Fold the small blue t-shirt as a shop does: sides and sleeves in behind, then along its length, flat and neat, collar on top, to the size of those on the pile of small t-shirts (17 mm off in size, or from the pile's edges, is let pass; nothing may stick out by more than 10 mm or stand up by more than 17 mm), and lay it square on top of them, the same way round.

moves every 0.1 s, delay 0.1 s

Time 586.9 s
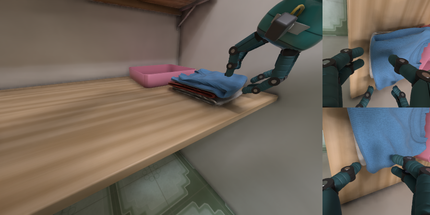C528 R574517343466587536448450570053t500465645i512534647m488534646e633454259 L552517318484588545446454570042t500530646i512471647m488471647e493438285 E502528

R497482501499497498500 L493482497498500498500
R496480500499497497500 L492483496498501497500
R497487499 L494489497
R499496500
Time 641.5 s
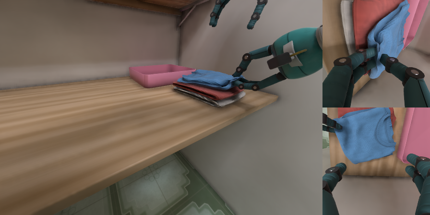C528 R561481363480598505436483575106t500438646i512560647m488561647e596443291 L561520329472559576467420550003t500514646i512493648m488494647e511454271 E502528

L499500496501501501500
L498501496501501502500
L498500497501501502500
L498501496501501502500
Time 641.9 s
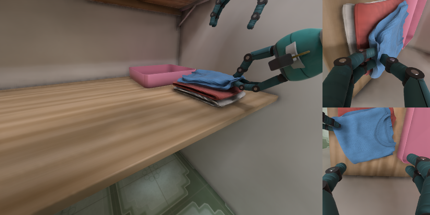C528 R561481363480598505436483575106t500438646i512560647m488561647e596443291 L560520328473557578470418549003t500514646i512493648m488494647e511453271 E502528

L497500496502501502500
L496500496
L495499496501501501500
L496500497501501502500
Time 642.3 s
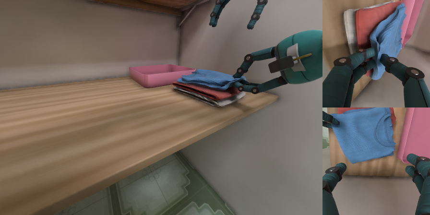C528 R561481363480598505436483575106t500438646i512560647m488561647e596443291 L559520326472554579472417548003t500514646i512493648m488494647e511451271 E502528

L496501497
L496501497500500501500
L497500498500501501500
L497501498
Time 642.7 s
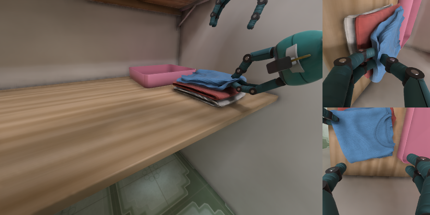C528 R561481363480598505436483575106t500438646i512560647m488561647e596443291 L557520325472553580474416547003t500514646i512493648m488494647e510450271 E502528

L497500498501500501500
L498499499
hold
hold
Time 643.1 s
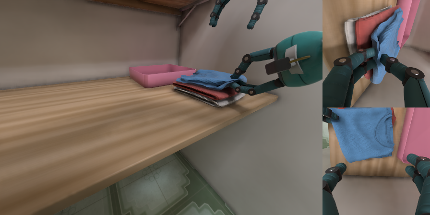C528 R561481363480598505436483575106t500438646i512560647m488561647e596443291 L556520324472552581475415547003t500514646i512493648m488494647e510449271 E502528

L498500500
L497501499
L497501499500501500500
L497500499
L497500498
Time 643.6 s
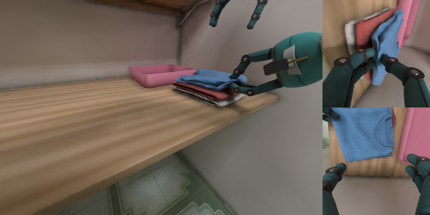C528 R561481363480598505436483575106t500438646i512560647m488561647e596443291 L555520324472552581476415547003t500514646i512493648m488494647e510448271 E502528

L497501498
L497501498499501501500
L496501498
L496500498
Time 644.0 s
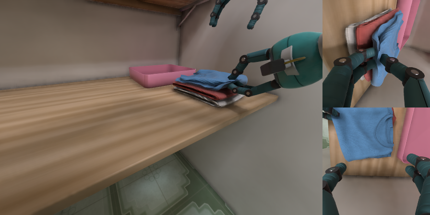C528 R561481363480598505436483575106t500438646i512560647m488561647e596443291 L553521323473553581477415548003t500514646i512493648m488494647e509446272 E502528

L496500498
L497500498
hold
hold
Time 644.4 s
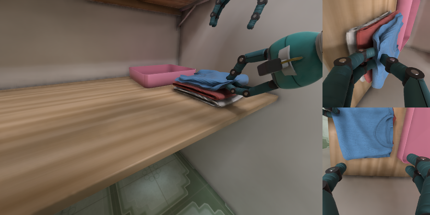C528 R561481363480598505436483575106t500438646i512560647m488561647e596443291 L552521322473553581477415548003t500514646i512493648m488494647e508445273 E502528

L499500500
hold
L500500500
hold
L499501499
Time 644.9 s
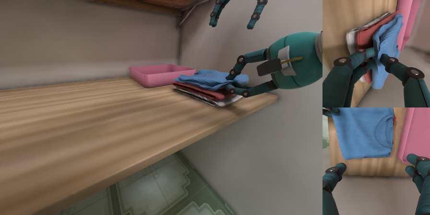C528 R561481363480598505436483575106t500438646i512560647m488561647e596443291 L552521322473553581477415548003t500514646i512493648m488494647e508445273 E502528

L498501499
L497501499
L497501498
L497501498
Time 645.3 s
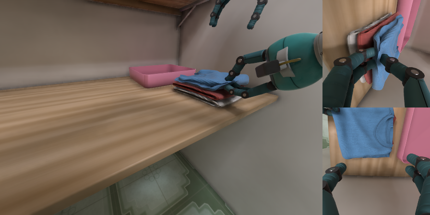C528 R561481363480598505436483575106t500438646i512560647m488561647e596443291 L551521322473553581477415548003t500514646i512493648m488494647e508445273 E502528

L497501498
L497500499
L497500499
hold
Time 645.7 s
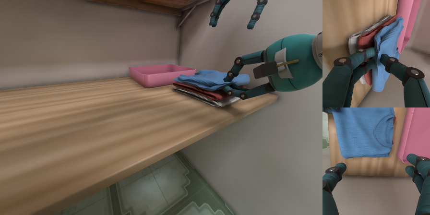C528 R561481363480598505436483575106t500438646i512560647m488561647e596443291 L550521321473553581477415548003t500514646i512493648m488494647e507444273 E502528

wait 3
Lt500482491i500514493m500511494
L500499500t500494496i500502497m500499498
L500498500t500508499i500487499m500486500
L499497499t500513499i500483499m500482500
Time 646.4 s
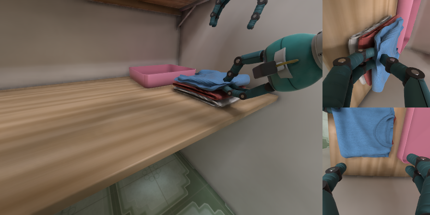C528 R561481363480598505436483575106t500438646i512560647m488561647e596443291 L549521321473553581477415548005t500514646i512492647m488492646e507444273 E502528

L500497499t500514500i500482499m500481500
Lt500508500i500489500m500489500
L502498499i500496500m500496500
L503498496
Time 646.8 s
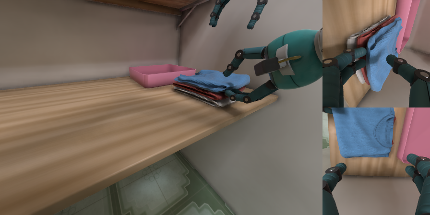C528 R561481363480598505436483575106t500438646i512560647m488561647e596443291 L549520321473553581477415548036t500527645i512474646m488474646e507443273 E502528

L505499494499501500500m500501500
L506499492498501499500t500499500
L505498492
L504497493498500498500
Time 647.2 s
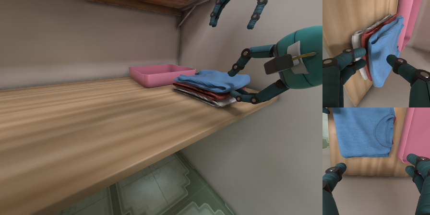C528 R561481363480598505436483575106t500438646i512560647m488561647e596443291 L552519318474554580477416549035t500527645i512474646m488475646e507442272 E502528

L504497493
L504497493498501499500
L503498493498501499500
L502498495
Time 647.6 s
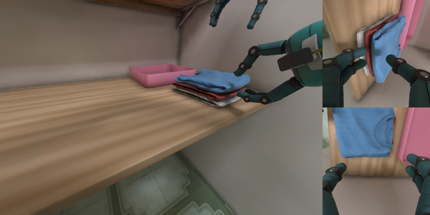C528 R561481363480598505436483575106t500438646i512560647m488561647e596443291 L554518314476557578475418552035t500526645i512474646m488475646e507441272 E502528

L501500497499500499500
hold
L500500500
hold
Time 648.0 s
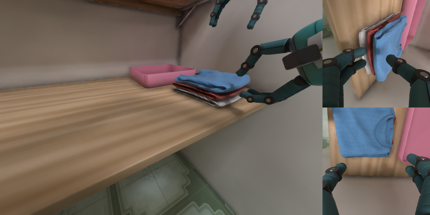C528 R561481363480598505436483575106t500438646i512560647m488561647e596443291 L554518314477558578474419553035t500526645i512474646m488475646e507440272 E502528

hold
L501497498499501500500t500496499i500503499m500503499
L501493496499503500500t500499500i500502500m500502500
L500491495499504500500t500496499i500504499m500504499
L499491495498504500500t500501501i500499501m500499501
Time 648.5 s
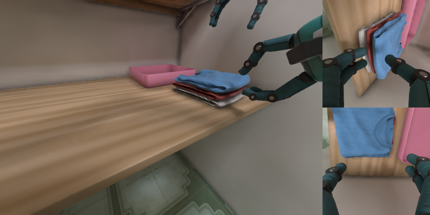C528 R561481363480598505436483575106t500438646i512560647m488561647e596443291 L554516312480559578476420555030t500524645i512477646m488477646e506437272 E502528

L499491494498504499500i500500501m500499501
L498490494498504499500
L496491495498504500500
L495493496498504500500
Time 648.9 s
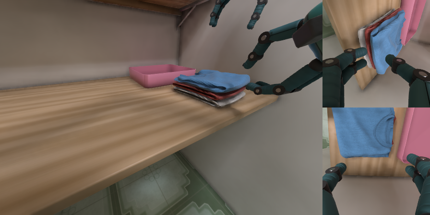C528 R561481363479598505436483575106t500438646i512560647m488561647e596443291 L553512310484561577479421558032t500525646i512476647m488476647e503433273 E502528

L495495497498506500500e490486502
L493496498498507500500e488485503
L489497499498508500500e482491512
L485498499499509501500e477494518
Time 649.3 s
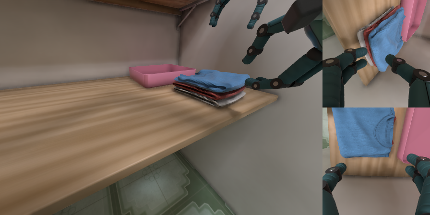C528 R561481363479598505436482575106t500438646i512560647m488561647e596443291 L550510309493564577486423563032t500525646i512476647m488476647e497426276 E502528

L482498501499510501500e476493517
L480497501499511501500
L478499501499511501500
L477499503499511501500
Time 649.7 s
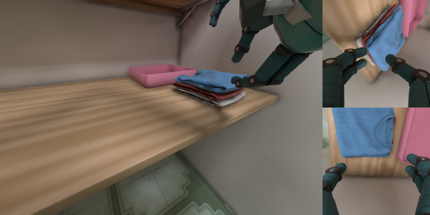C528 R561481363479598505436483575106t500438646i512560647m488561647e596443291 L543509309503565576496424565032t500525646i512476647m488476647e489423281 E502528

L477499505499511501500
L477499506499511501500e470488508
L478500508499511501500
L480500509499511501500
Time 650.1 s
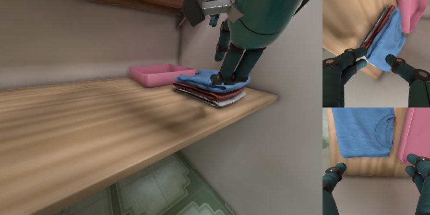C528 R561481363479598505436483575106t500438646i512560647m488561647e596443291 L533508311515566574508425565032t500525646i512476647m488476647e476418285 E502528

L484500511499512501500
L488501514500512501500
L489502516500512500500e472499506
R500500500 L489503517500512500500
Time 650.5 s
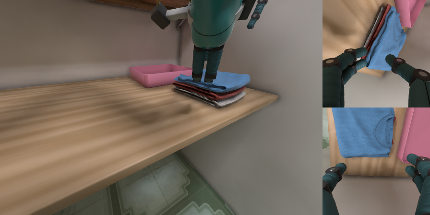C528 R561481363479598505436483575106t500438646i512560647m488561647e596443291 L526509317529567569522425563032t500525646i512476647m488476647e459416290 E502528

L490504518500512501500
L490506517500512501500
L490506517500512500500e467512509
L490507517500512500500e464517510
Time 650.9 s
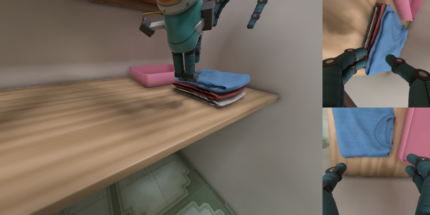C528 R561481363479598505436483575106t500438646i512560647m488561647e596443291 L523511323539567563532426558032t500525646i512476647m488476647e450418292 E502528

L491507516501511500500e465520509
L492507515501510500500e469520507
L494506513500509500500e477515504
L496506511500507500500e484512503
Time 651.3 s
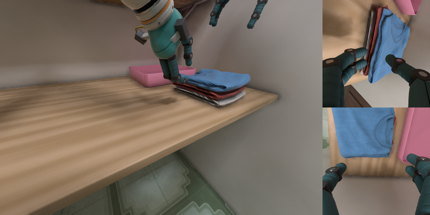C528 R561480363480598505436483575106t500438646i512560647m488561647e596443292 L519513330549567557542425552032t500525646i512476647m488476647e435426296 E502528

L499508510501505501500e491512504
L502508511501504501500e496514505
L505507512500503500500e498513505
L507506512500503500500e501513505
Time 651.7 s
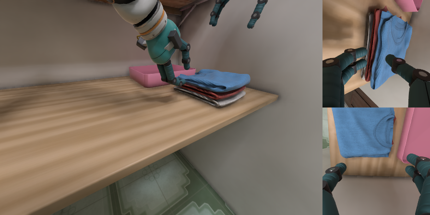C528 R561480363480598505436483575106t500438646i512560647m488561647e596443291 L519517335552567553546426548032t500525646i512476647m488476647e431431297 E502528

L508507510500503500500
L507506510500502500500
L507506508500502500500e502510504
L506506507500502500500e501511504
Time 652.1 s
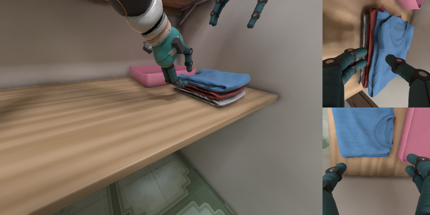C528 R561480363480598505436483575106t500438646i512560647m488561647e596442291 L523520340554567551548426546032t500525646i512476647m488476647e432437300 E502528

L503504504
hold
hold
hold
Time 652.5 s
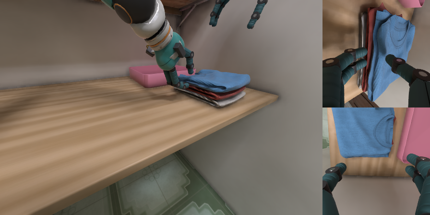C528 R561481363480598505436483575106t500438646i512560647m488561647e596443291 L524521341555567550549426546032t500525646i512476647m488476647e432439300 E502528

L501500501
L503500502500501500500
L504500503500502501500
L504500503
L505500503499502501500
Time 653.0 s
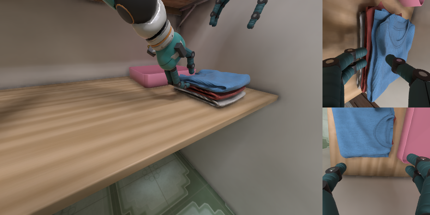C528 R561481363480598505436483575106t500438646i512560647m488561647e596443291 L525521342555567550550426545032t500525646i512476647m488476647e434438300 E502528

L505500504
L505499505500501500500
L504499504
L504498504
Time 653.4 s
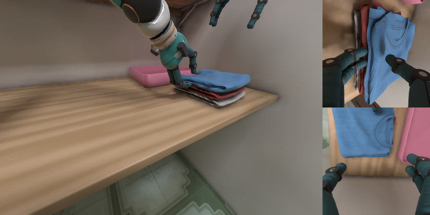C528 R561481363480598505436483575106t500438646i512560647m488561647e596443291 L527521343555568548551427545032t500525646i512476647m488476647e436437300 E502528

L505498503
L504498503
L503498503
L503499503
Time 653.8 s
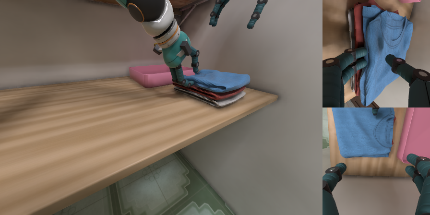C528 R561481363480598505436483575106t500438646i512560647m488561647e596443291 L529520345556568548551427544032t500525646i512476647m488476647e438437300 E502528

L504499502
hold
hold
hold
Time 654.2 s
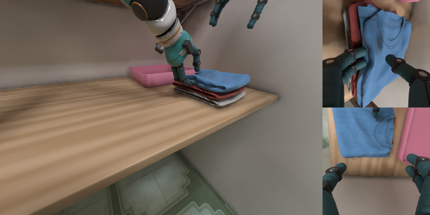C528 R561481363480598505436483575106t500438646i512560647m488561647e596443291 L530520346556568548551427544032t500525646i512476647m488476647e440436301 E502528

hold
Lt500494500i500506500m500506500
L500501499
L500502499i500506500m500506500
Lt500494500i500506500m500506500
L500501500t500495500i500506500m500506500
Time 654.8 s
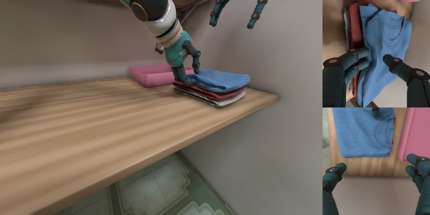C528 R561481363480598505436483575106t500438646i512560647m488561647e596443291 L530520345556568548551427544022t500520646i512482647m488481647e439437301 E502528

L500501500t500495500i500506500m500506500
L500501499t500494500i500506500m500506500
L500501499t500495500i500506500m500506500
Lt500494500i500506500m500506500
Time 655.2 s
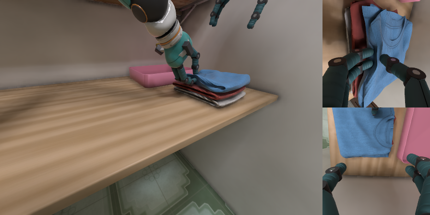C528 R561481363480598505436483575106t500438646i512560647m488561647e596443291 L530521345556568548551427544009t500514646i512488647m488487647e439437301 E502528

Lt500494499i500507499m500507499
Lt500494499i500507499m500507499
Lt500494499i500507499m500507499
Lt500498499i500507499m500508499
Lt500496498i500504498m500504498
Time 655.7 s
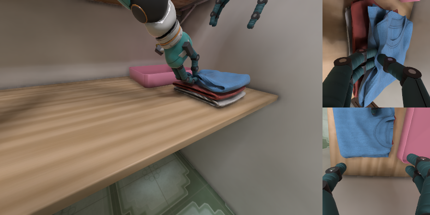C528 R561481363480598505436483575106t500438646i512560647m488561647e596443291 L530521345556568548551427544000t500510647i512494648m488492648e439437301 E502528

Lt500488495i500509496m500510496
Lt500481491i500513493m500514493
Lt500478489i500516492m500517492
hold
hold
hold
Lm500515492
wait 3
L500501499
L499501499
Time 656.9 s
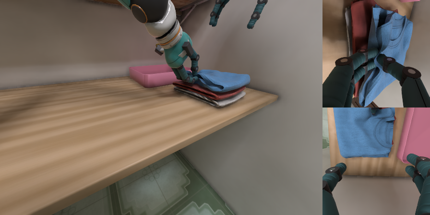C528 R561481363480598505436483575106t500438646i512560647m488561647e596443291 L530521345556568548551427544000t500509646i512495647m488495647e439437301 E502528

L498501498
L498500498
L498500497
L498500497
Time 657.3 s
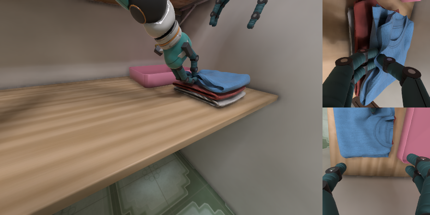C528 R561481363480598505436483575106t500438646i512560647m488561647e596443291 L529521344556568548551427544000t500509646i512495647m488495647e438438301 E502528

L498501498e500497499
L498501498e499497499
L498500498
L498500498
